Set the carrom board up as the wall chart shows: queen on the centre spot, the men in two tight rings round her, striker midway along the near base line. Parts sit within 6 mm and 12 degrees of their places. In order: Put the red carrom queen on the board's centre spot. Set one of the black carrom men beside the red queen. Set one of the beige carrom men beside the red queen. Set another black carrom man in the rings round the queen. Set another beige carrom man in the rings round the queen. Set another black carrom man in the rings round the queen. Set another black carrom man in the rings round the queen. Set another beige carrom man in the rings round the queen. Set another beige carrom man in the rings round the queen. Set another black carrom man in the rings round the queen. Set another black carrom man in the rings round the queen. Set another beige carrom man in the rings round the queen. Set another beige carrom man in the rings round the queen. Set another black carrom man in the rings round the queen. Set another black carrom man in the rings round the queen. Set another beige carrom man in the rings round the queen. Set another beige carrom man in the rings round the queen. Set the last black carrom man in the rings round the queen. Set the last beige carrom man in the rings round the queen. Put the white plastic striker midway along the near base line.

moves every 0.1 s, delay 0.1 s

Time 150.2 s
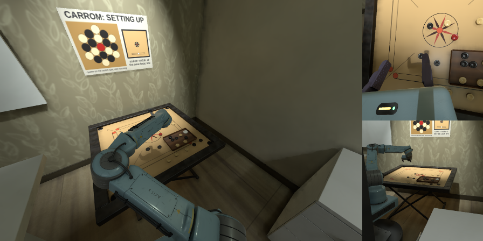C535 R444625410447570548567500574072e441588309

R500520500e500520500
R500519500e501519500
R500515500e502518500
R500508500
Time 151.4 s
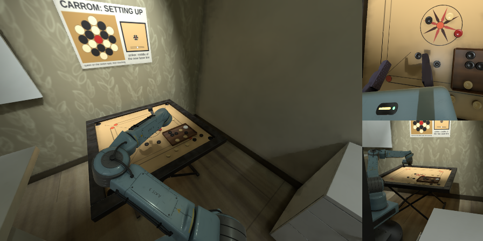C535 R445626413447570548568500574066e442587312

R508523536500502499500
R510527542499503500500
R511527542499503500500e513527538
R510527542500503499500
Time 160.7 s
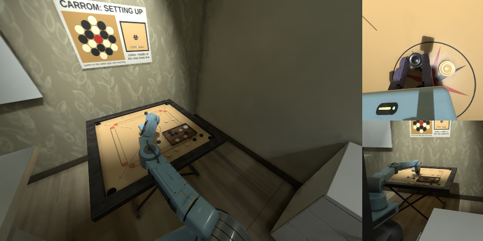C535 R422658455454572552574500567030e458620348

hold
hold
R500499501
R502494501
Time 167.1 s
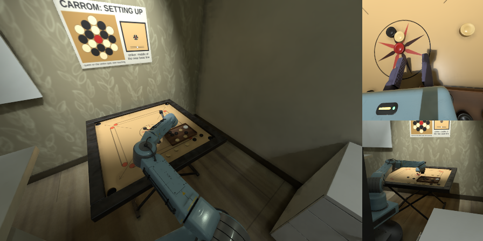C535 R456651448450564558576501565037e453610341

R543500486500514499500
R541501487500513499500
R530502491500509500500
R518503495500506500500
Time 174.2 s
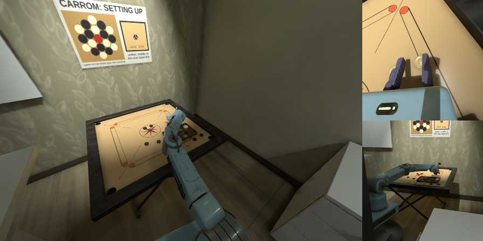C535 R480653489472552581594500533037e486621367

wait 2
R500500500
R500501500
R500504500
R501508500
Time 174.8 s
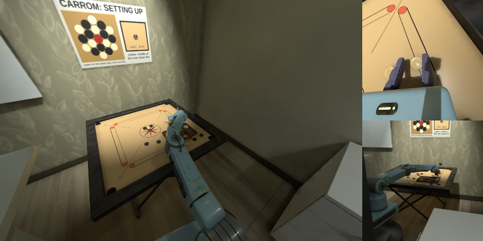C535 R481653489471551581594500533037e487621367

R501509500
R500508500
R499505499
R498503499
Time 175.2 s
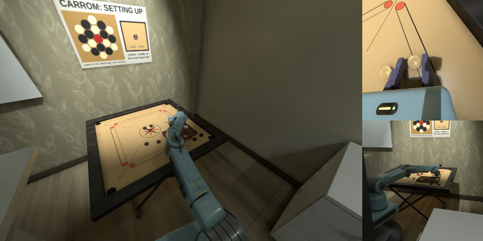C535 R481657489471552581594500533037e487623367

R498501499
hold
hold
R500500500500500500490
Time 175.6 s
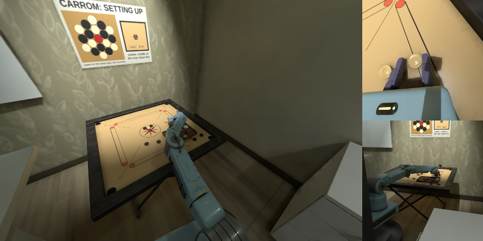C535 R480657489471551581594500533037e486623367

hold
hold
R500500500500500500494
hold
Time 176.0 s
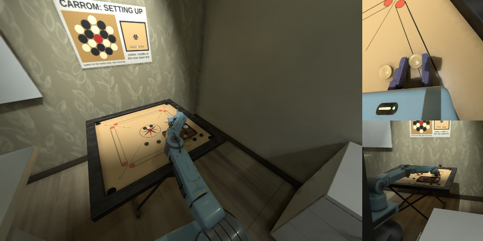C535 R480657489471551581594500533030e486623367

hold
hold
R499495499
R496489498500498500500
R488484493500494500500
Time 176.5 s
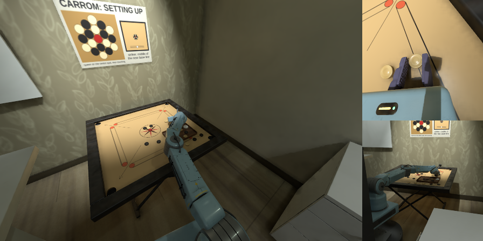C535 R480655489470551580594500534030e486621367

R480483487500490500500
R470488481500487500500
R466496478500484500500e484492491
R462500477500482500500
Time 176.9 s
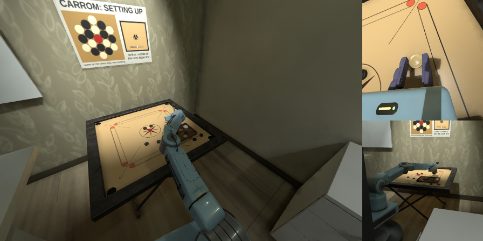C535 R468650481456551574586500551030e479616363

R463500477500482500500
R463499476500482500500
R464502476499482500500
R465502478499483500500
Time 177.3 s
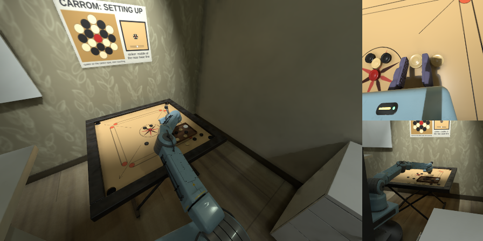C535 R452649471438551560569500572030e475612360

R467505480500484500500
R475507484500488500500
R485507490500493500500
R493504496500497500500
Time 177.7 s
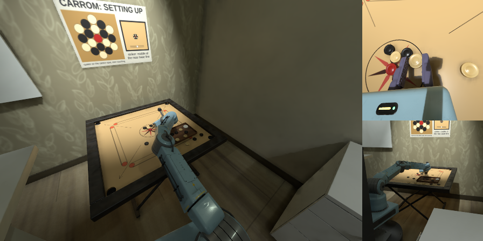C535 R441652464429551548556500583030e474612359

hold
hold
R501500500
hold
R501503500
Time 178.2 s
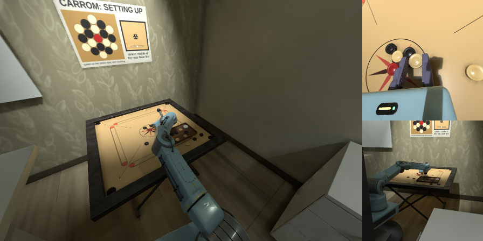C535 R441652464428551547555500584030e474613359

R501507500
R500510501
R498509502
R497506502
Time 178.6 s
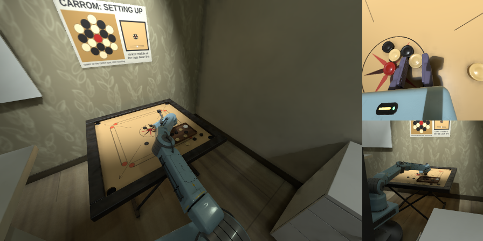C535 R441656464428551547555500584030e474615360

R498502501500499500514
R499500500500499500507
hold
hold
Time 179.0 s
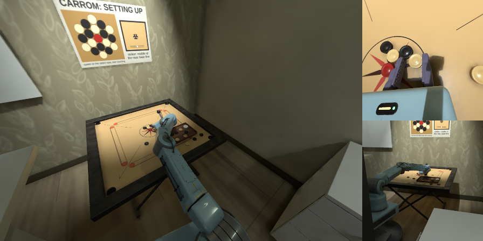C535 R440656465428551547554500584037e475616360

R501499500
R503495500
R506490499499501499500
R515484496499501498500
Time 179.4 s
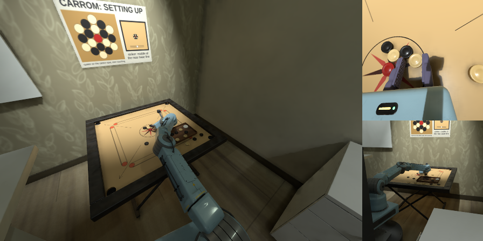C535 R442654464428552547555500584037e474614360

R524482492499501498500e495481494
R534486488498502497500
R541491486497502496500
R545496485497503496500
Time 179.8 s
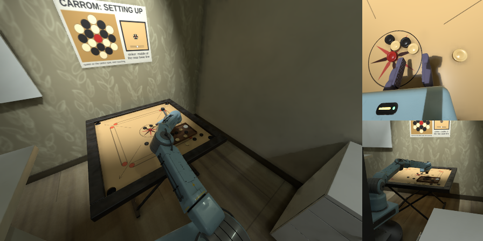C535 R455648460432556547557500582037e473605357

R546500485496503496500
R546501485496502495500
R547500485497502495500
R545500484497503496500e506490501
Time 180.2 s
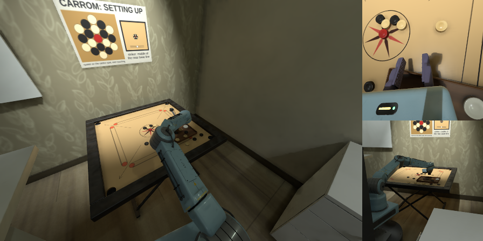C535 R475648453437562547560500580037e475598356

R546501485496503496500
R546502485496502496500
R546501485497502496500
R544503486497503496500
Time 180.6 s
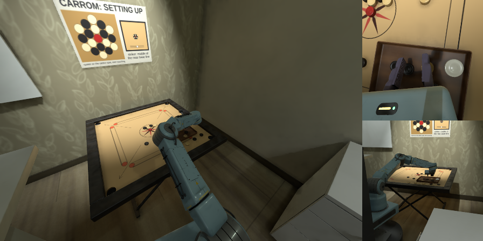C535 R494648446443568546563500578037e479593357

R540507487497503496500
R529509490497502497500
R519507494498501498500
R508505498
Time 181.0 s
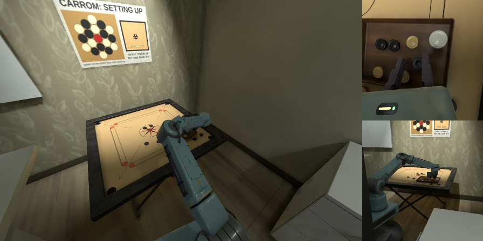C535 R508651442447572545565500576037e483593359

hold
R500500500
hold
hold
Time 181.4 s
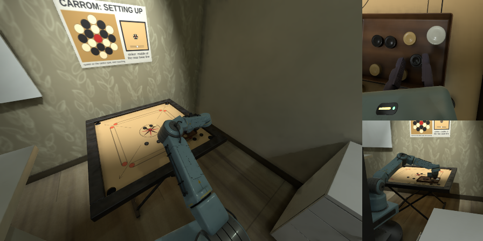C535 R508651442447572545565500576037e483593360

hold
R500504500
R500508499e497509502
R500510499e497509502
R499508500
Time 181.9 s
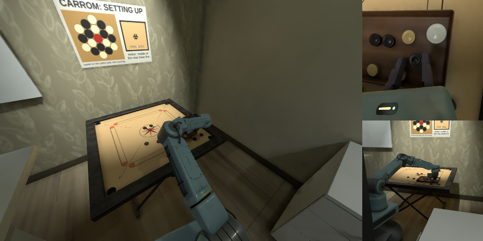C535 R508654442447572545565500576037e483596360

R499506500
R499504499
R499501499
hold
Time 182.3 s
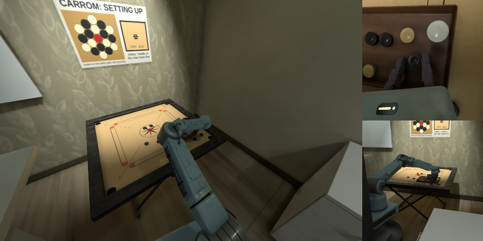C535 R508656442447572545565500576037e482596360

R500499500500500500490
R500500500
hold
R500500500500500500494
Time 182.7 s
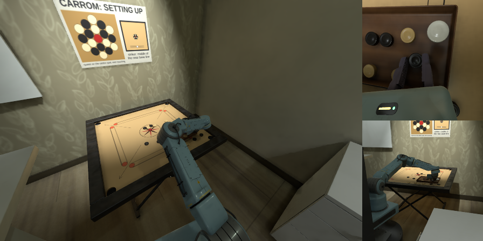C535 R508656442447572545565500576030e482596360

hold
hold
R499499500
R498495500
R495489501500499500500
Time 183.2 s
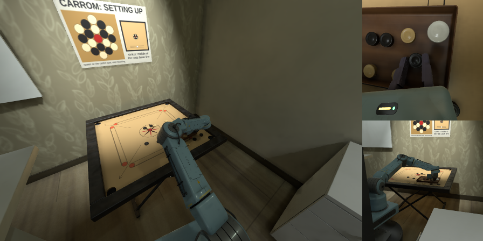C535 R508655442447572545565500576030e482596360

R484484503500498500500
R472483505500497500500
R461488508500496500500
R454496509500495500500
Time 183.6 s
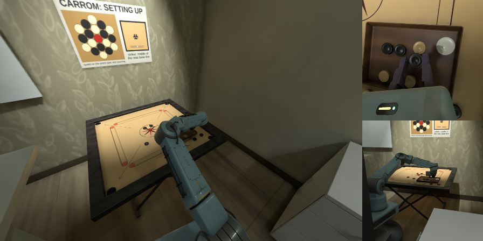C535 R497649444445572543562500579030e479593357

R449500510500494500500e484510494
R449500510500494500500e486512495
R449500510501494500500
R449500509501494500500
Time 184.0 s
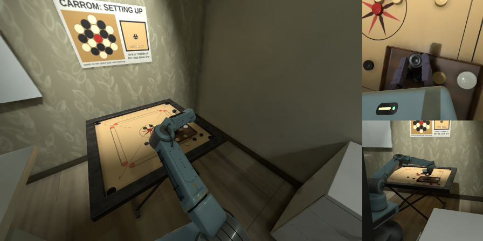C535 R474649448442572538554500584030e473597355

R450500510500494500500
R451500510500494501500
R452505509500494501500
R456509508500495500500
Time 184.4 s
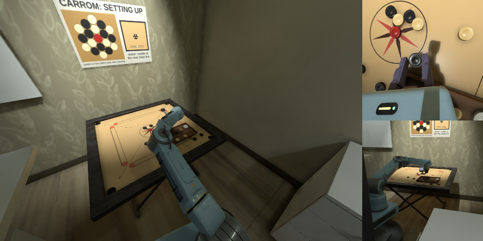C535 R453649452439572532547500589030e471602356

R468510507500497500500
R480507505501498500500
R492504502
hold
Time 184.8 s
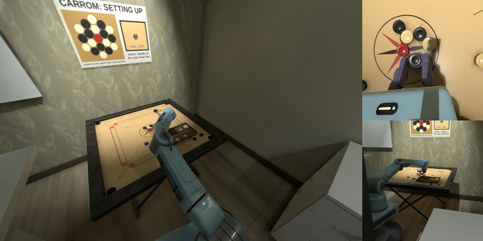C535 R443653454438572530543500590030e472608357

R500500500500500501500
hold
hold
R500503500
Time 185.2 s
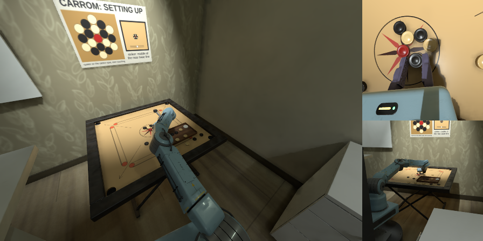C535 R443653454437572530543500590030e472608357

R500507501
R500510501
R501509500
R500506500
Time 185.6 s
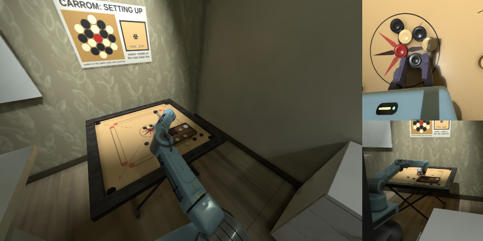C535 R443656454437572530543500590030e472610358

R500502500500500500515
R500501500500500500507
hold
hold
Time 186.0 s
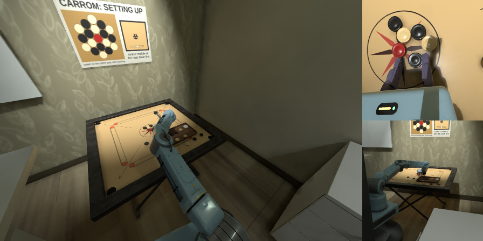C535 R443657454437572530543500590037e472610358

R501499499
R508499497
R513499494e495496497
R511500489
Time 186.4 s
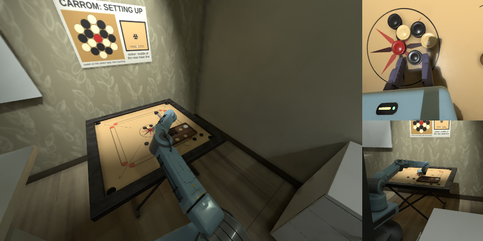C535 R446657453437572530543500590037e471609357

R505501486
R501501491
hold
hold
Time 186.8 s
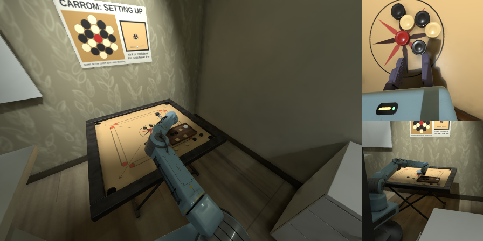C535 R447657449437572530543500590037e467607354

R500500500499500500473
hold
hold
hold
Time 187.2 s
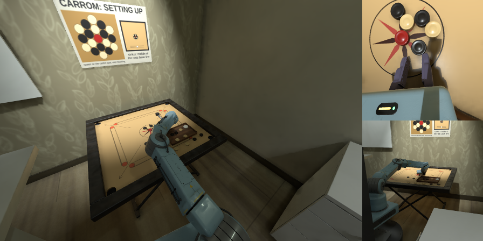C535 R447657449437572530543501590015e468607354

hold
hold
hold
R496499502
R491500504
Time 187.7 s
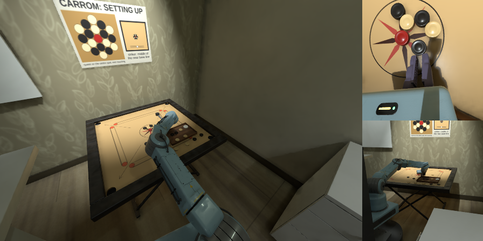C535 R446657450437572530543501590010e468607354

R489500505
R489501505
R489501505
R490501505
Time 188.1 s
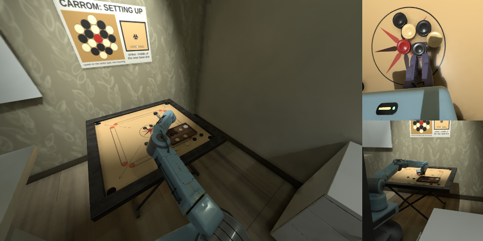C535 R442657452437572530543501590010e469610356

R493500504
R497499502
R502495499
R507489497500500500527
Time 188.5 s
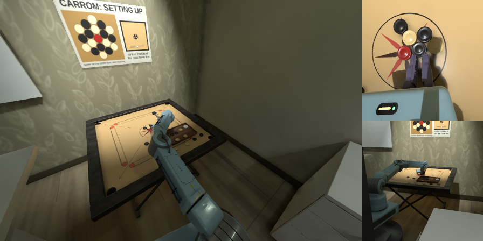C535 R440656452437572530543501590010e470610356

R516484494
R526483490500501500500
R537484487500502500500
R544487484500502499500
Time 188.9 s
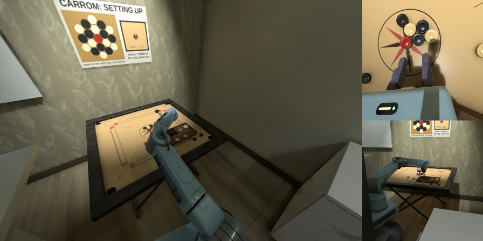C535 R451649449437572531545500589037e469601353

R548493483500502499500e500482494
R548498483500502500500e503487497
R549501483500502500500
R549501482499502500500
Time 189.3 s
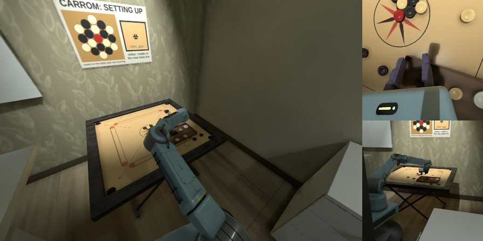C535 R472647441439572533547500588037e470594351

R548500482499502500500
R548501483500502500500
R549500483500502500500
R549500484499503500500e516493507
